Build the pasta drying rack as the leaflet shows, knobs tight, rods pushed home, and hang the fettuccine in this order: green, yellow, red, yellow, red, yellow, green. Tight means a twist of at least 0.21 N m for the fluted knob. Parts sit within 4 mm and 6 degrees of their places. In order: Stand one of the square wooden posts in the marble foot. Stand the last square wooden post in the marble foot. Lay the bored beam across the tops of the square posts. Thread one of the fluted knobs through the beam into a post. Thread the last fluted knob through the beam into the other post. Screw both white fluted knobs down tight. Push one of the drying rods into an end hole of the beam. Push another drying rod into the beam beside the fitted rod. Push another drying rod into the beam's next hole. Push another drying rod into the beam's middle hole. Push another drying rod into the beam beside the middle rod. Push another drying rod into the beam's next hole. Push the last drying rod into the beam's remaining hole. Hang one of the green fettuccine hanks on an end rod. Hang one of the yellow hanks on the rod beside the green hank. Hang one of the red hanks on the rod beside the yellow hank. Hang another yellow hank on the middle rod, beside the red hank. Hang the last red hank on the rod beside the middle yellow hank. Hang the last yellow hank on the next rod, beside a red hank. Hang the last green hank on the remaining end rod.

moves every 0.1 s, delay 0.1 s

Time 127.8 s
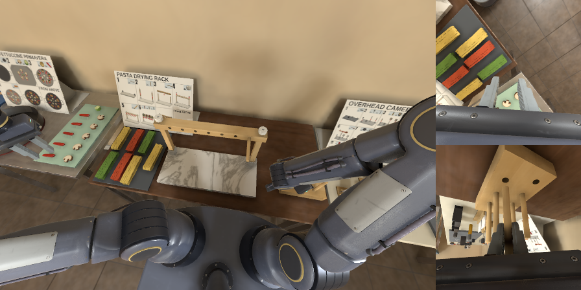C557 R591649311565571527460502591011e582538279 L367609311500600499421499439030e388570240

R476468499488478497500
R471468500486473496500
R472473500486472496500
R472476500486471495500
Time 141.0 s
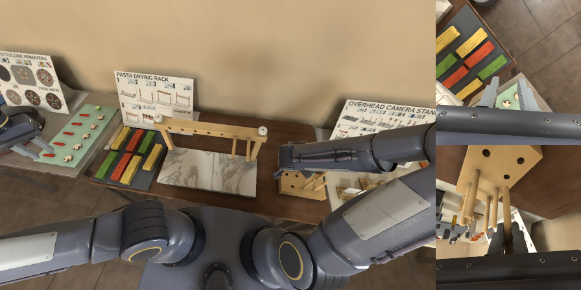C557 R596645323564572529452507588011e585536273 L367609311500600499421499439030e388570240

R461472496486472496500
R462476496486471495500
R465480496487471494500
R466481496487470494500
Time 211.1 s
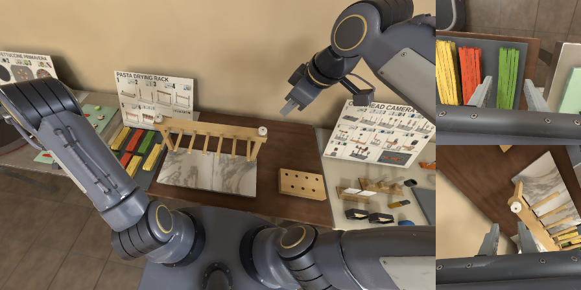C557 R556580333491596527430514430030e594535246 L367663330499600500401499517052e420553306

R553517483490528503500
R553517483490528502500
R554516483491526501500
R555514483492525501500
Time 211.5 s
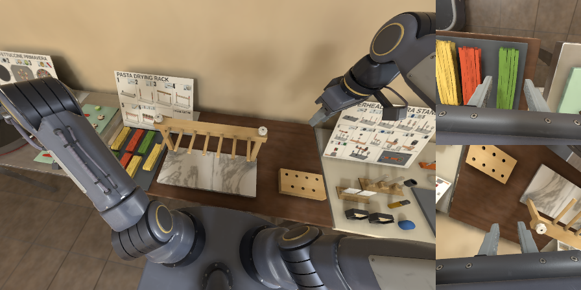C557 R579587327495599515407501464030e586532240 L367663330499600500401499517052e421553306

R555511484493523500500
R554508486494520499500
R552505488494517499500
R548502490495514499500
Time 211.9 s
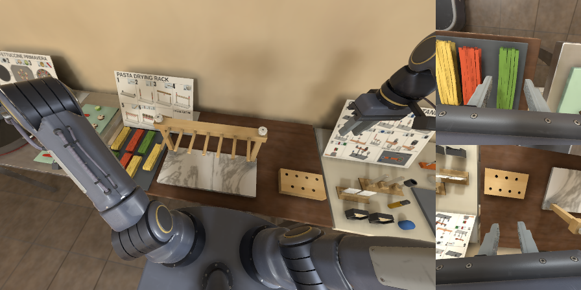C557 R603592321498600506400498498030e588533241 L367663330499600500401499517052e421553306

R536500493497510499500
R523498496498506499500
R511498498
hold
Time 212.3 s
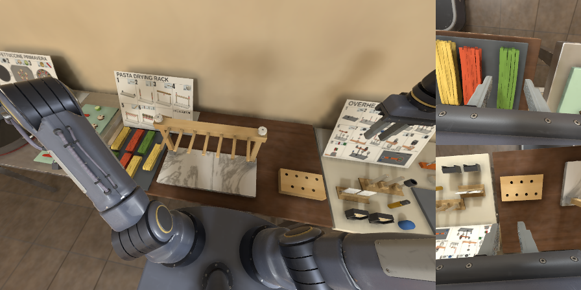C557 R618593318499600501401499514030e595535244 L366663330499600500401499517052e420553306

hold
hold
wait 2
R499499499
hold
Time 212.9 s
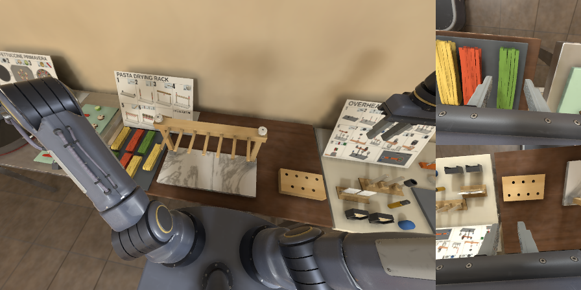C557 R619592318500600500401499515030e596536244 L367663330499600500401499517052e420553306

hold
hold
L500509499e499506507
Re502501498 L500519499
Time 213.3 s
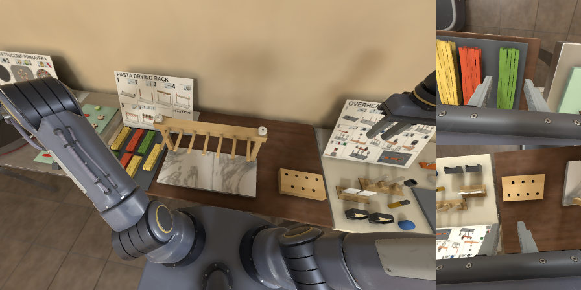C557 R619592318500600500401499515030e595536244 L366664330499600500401499517052e420553306

L500526500
L501528499
L500523499
L501515499
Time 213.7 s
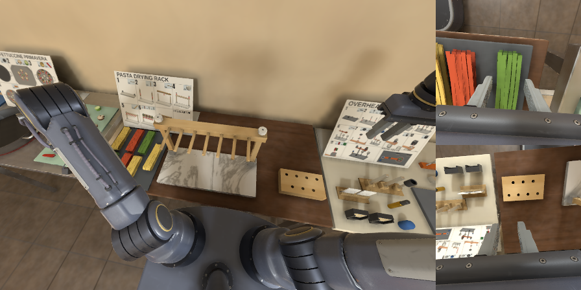C557 R619592318499600500401499515030e596536244 L367675330499600500401499517052e418559311

L501507499
hold
L500499499
L500499499500500500481
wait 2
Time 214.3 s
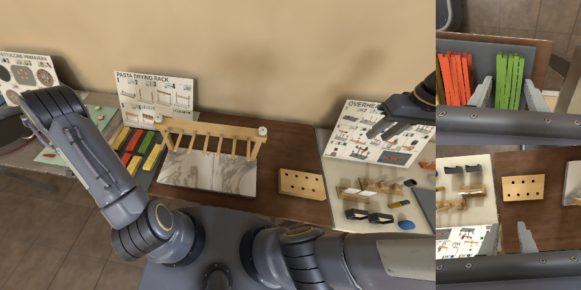C557 R619592318500600500401499515030e596536244 L367678330499600500401499517052e416562312

hold
hold
hold
L500498499
L500493500
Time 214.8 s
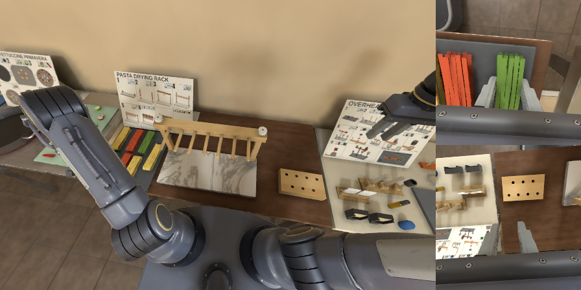C557 R619592318500600500401499515030e596536244 L367678330499600500401499517038e416562312

L500486500
L500479499
L501476498
L500479499
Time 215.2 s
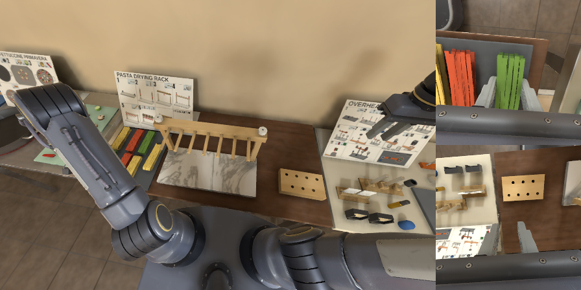C557 R619592318500600500401499515030e596536244 L367673330499600500401499517038e418558310

L500486500
L500493499
hold
L500499499
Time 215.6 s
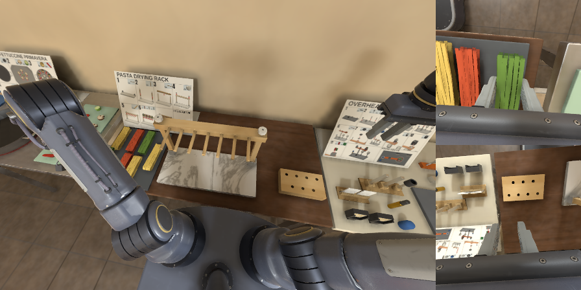C557 R619592318500600500401500515030e596536244 L367667330499600500401499517038e420555308

hold
L501498499500501500500
L507492498500502498500
L515486496500504496500
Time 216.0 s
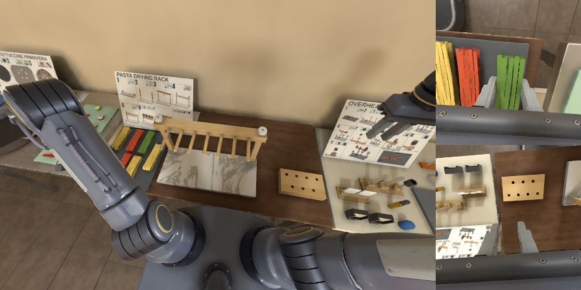C557 R619592318500600500401499515030e596536244 L367667330499600500402499518038e420555308

L530483493499508492500
L545483489499511488500e512482484
L554485487500514485500
L558488486500516483500
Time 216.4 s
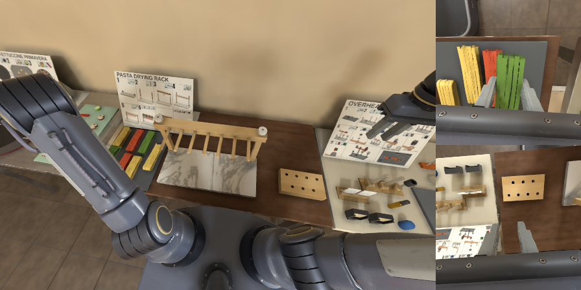C557 R619592318500600500401500515030e596536244 L379660328510599498405510528038e423548302

L560490485501518480500
L560492486503519478500
L560492486505520476500
L561492485507520475500
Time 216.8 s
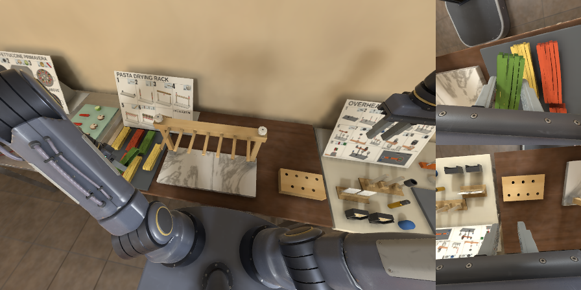C557 R619592318499600500401499515030e596536244 L404656322536593495421534552038e424543295

L559492486509519475500
L558492487510518474500e495505505
L558491488512517473500e494507509
L557491488514515474500
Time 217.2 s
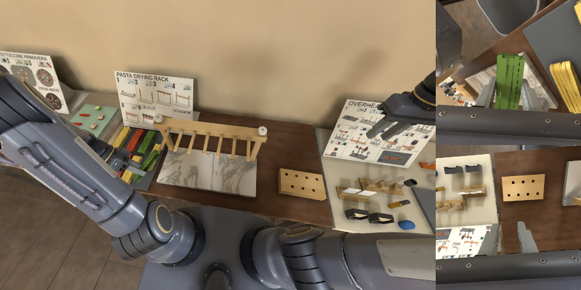C557 R619592318499600500401499515030e596536244 L430653317565575490456548576038e422544293

L556491488515513474500
L555491487515512474500
L556492487516510474500
L557492487516507475500
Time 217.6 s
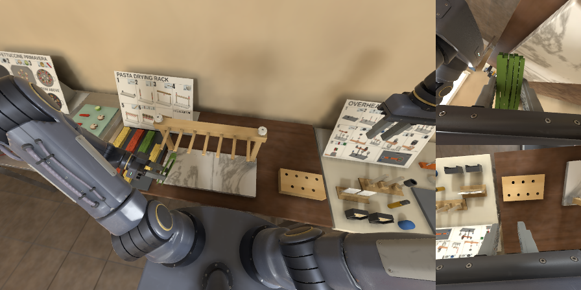C557 R619592318499600500401499515030e596536244 L455650313587547487492540591038e418548298

L558491487516506477500
L554491488514504479500e494526525
L550493489512502482500e492528524
L546495490510501486500e482533515
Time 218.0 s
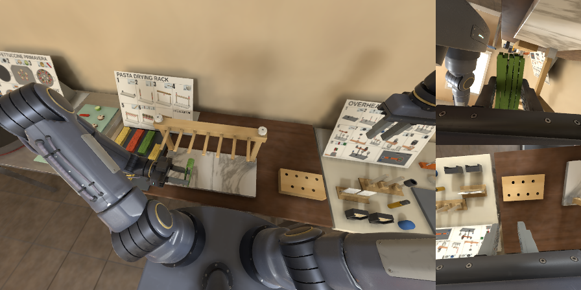C557 R619592318499600500401499515030e596536244 L480646308597518486511517598038e414558307

L546496490508501489500e467542505
L549496490506500492500e459555499
L553496491504499495500e463565501
L554496493502499498500e477570508
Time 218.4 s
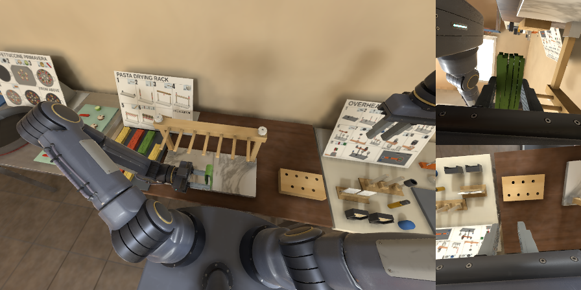C557 R619592318499600500401499515030e596536244 L501644304599502485515502599038e402577311

L553496497e490573513
L550497501e502573516
L540498506e509560514
L527499509e511537511
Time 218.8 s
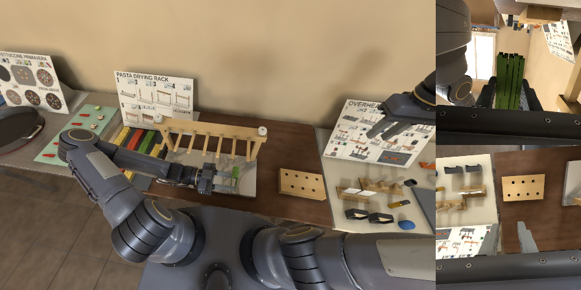C557 R619592318499600500401499515030e596536244 L524643302599500485515500599038e397607316

L514500509e507518506
L505500505e503507502
Le500501500
hold
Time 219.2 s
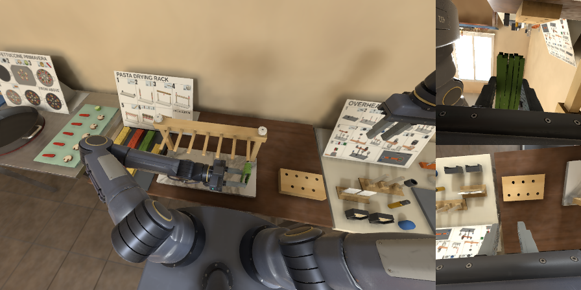C557 R619592318499600500401499515030e596536244 L532642306599500485515500599038e400617320

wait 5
L499500499
hold
L499500499
hold
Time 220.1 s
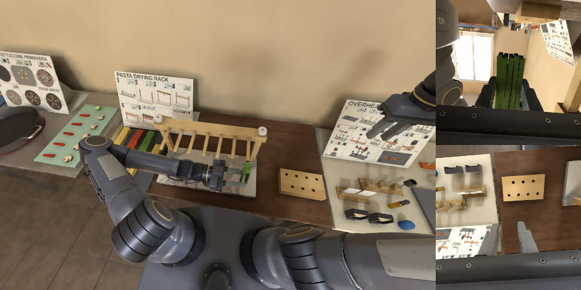C557 R619593318499600500401499515030e596536244 L531643306599500486514500599038e400617319

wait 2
Le496511495
Le494520491
Le493519491
Le495516492
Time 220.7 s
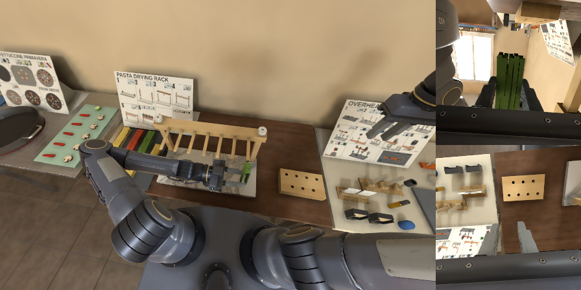C557 R619592318499600500401499515030e596536244 L531643306599500486514500599038e398621317

Le496516492
Le497515493
Le498514493
hold
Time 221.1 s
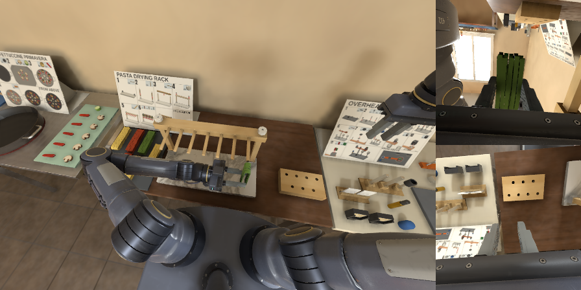C557 R619592318499600500401499515030e596536244 L531642306599500486514500599038e396628314

Le498511494
Le497515492
hold
hold
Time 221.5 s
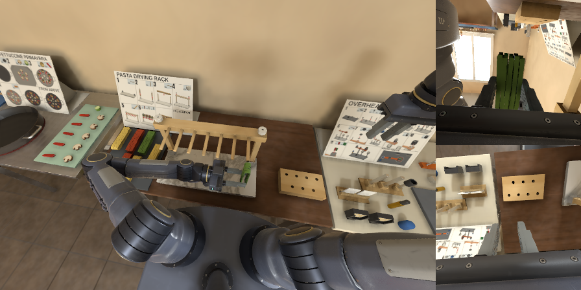C557 R619592318499600500401499515030e596536244 L531643306599500486514500599038e396634311

hold
L501499503
L501498506500499499500
L502498508
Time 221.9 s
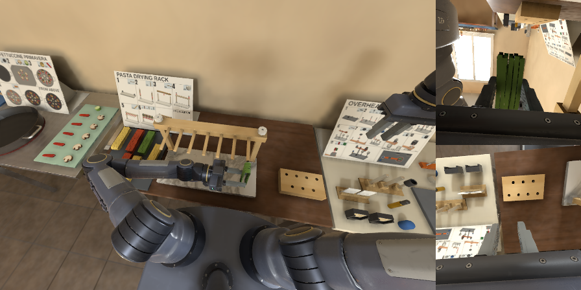C557 R619592318499600500401499515030e596536244 L531642306599500486514500599038e396634311

L502499508
L501499507
L500499506
hold
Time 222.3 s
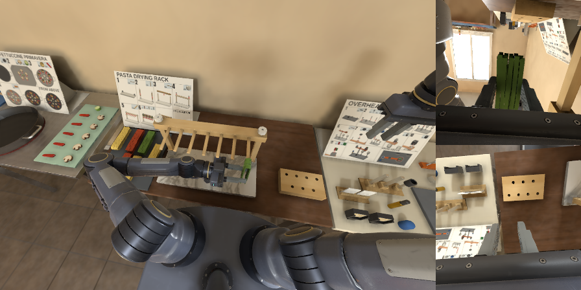C557 R619592318499600500401499515030e596536244 L532642310599500487513500599038e397634312

L500500501
hold
hold
L501499506
